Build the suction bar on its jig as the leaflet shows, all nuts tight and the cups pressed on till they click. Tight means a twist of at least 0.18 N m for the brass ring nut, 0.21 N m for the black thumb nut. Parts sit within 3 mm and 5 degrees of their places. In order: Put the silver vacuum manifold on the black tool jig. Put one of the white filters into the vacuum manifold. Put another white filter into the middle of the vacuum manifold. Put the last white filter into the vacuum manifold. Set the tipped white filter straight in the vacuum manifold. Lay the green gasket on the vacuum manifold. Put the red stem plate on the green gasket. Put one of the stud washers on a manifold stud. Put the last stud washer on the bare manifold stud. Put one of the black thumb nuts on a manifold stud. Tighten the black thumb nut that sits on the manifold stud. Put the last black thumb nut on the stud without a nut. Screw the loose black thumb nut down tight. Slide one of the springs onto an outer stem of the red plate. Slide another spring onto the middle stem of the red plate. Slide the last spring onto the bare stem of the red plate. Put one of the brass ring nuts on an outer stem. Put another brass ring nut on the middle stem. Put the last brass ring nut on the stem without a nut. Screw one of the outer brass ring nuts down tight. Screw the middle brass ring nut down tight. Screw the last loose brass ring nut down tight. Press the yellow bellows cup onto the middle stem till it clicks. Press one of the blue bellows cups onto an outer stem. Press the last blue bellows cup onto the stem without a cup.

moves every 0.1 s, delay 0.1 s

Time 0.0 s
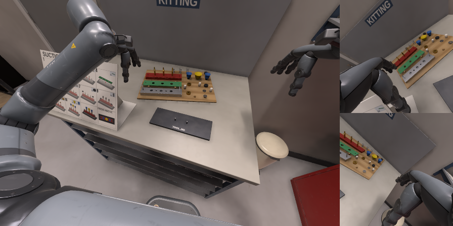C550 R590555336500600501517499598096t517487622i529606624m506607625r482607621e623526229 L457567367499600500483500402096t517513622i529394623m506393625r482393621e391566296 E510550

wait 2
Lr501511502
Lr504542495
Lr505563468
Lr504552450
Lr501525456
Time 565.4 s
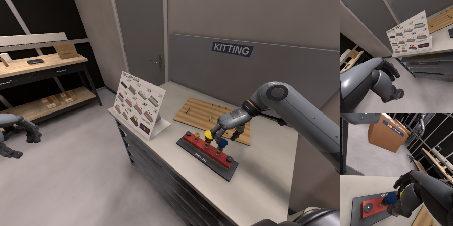C539 R555594334499600501400499494049t517514624i527580625m506580625r487540567e617576265 L396568304500600501500501400032t517478624i526429624m506429624r487460567e385521190 E483538

R519492518500518500500e502495496
R524493523499519500500e503493497 L500500500
R526495526500518500500
R528498528500518500500
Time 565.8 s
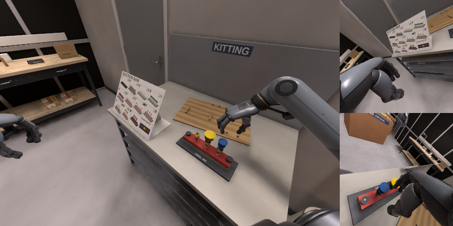C539 R563591343499600500402499521049t517514624i527580625m506580625r487540567e618574263 L396568304500600501500501400032t517478624i526429624m506429624r487460567e385521190 E483538

R530499530500519500500
R532501531501519499500
R533502533501518499500
R534504534500518500500
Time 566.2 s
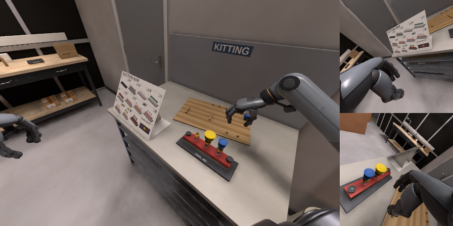C539 R577590356499600500412499547049t517514624i527580625m506580625r487540567e618572265 L395568304500600501500501400032t517478624i526429624m506429624r487460567e385521189 E483538

R535505535500519500500e500490509
R535506535501519499500e500488510
R535507535501518499500
R535509535501519499500
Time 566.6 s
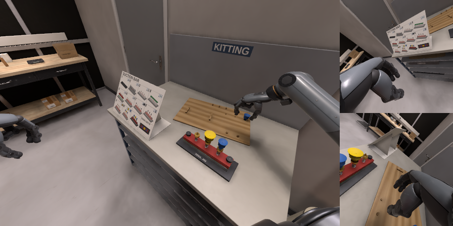C539 R592593371499600500428499570049t517514624i527580625m506580625r487540567e618568270 L395568304500600501500501400032t517478624i526429624m506429624r487460567e385521189 E483538

R534510535501519499500
R534512534501518499500
R533513534501519500500
R532515532501519500500
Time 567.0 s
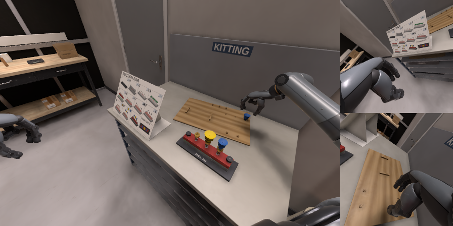C539 R607597386499600500451499587049t517514624i527580625m506580625r487540567e616565278 L396568304500600501500501400032t517478624i526429624m506429624r487460567e385521189 E483538

R530517531501519499500
R528520529501519499500
R526521527501518499500
R523525524501518499500
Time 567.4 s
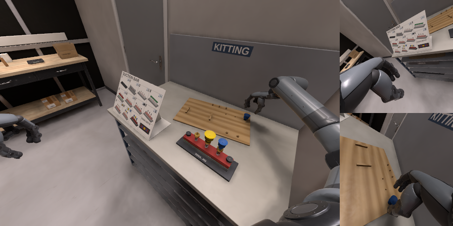C539 R620605399498600500477499597049t517514624i527580625m506580625r487540567e611567288 L395568304500600501500501400032t517478624i526429624m506429624r487460567e385521189 E483538

R519527521501518499500
R513526515501516499500
R508521510501512499500
R503513505500507499500
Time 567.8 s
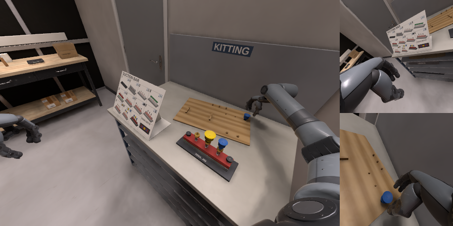C539 R628616406498600501502499600049t517514624i527580625m506580625r487540567e604571296 L395568304500600501500501400032t517478624i526429624m506429624r487460567e385521189 E483538

hold
hold
hold
hold
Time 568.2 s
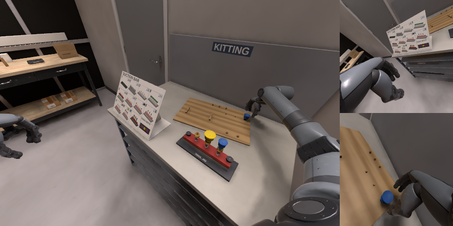C539 R628618407499600501506500600049t517514624i527580625m506580625r487540567e603572297 L396568304500600501500501400032t517478624i526429624m506429624r487460567e385521189 E483538

R492502500
R486505501
R490510500
R496513500
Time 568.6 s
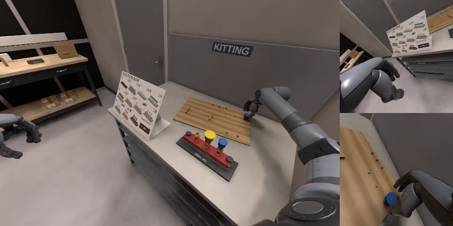C539 R625620408499600501506499600049t517514624i527580625m506580625r487540567e603573296 L395568304500600501500501400032t517478624i526429624m506429624r487460567e385521190 E483538

R499516500
R500516500
R500510500
hold
